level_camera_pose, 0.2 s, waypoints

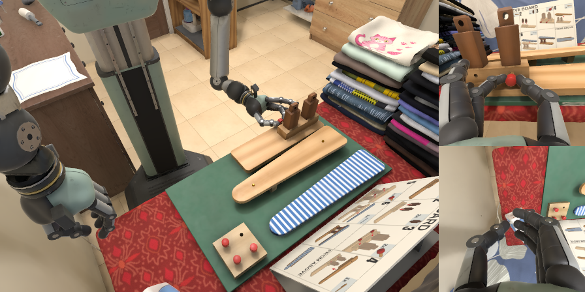R -252 436 197, 0 100 0, 84 0 55, 6, tips 0 -13 145, 23 11 146, 0 11 146, -23 11 146. L 167 679 677, 62 -2 -78, -77 19 -61, 12, tips 0 15 144, 23 -78 145, 0 -15 146, -23 -78 145. Camera 730, -5 76 64, 100 6 0
R437609299500600500584500555006t500500500i500500500m500500500r500500500 L542670419562498422423519439012t500500500i500500500m500500500r500500500

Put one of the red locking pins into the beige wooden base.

L542670419562498422423519439000t500480490m500531484
